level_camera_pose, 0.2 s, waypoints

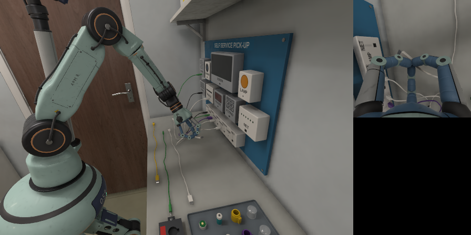R 50 409 658, 46 83 -31, -69 56 45, 3, tips 0 -10 130, 8 3 132, -9 3 132. Base. Camera 539, -4 42 91, 100 9 0
R512602414546583469431556545003t500500500i500500500m500500500 B500500500

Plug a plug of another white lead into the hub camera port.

R512600419550583477425555535000i495499497m505499497
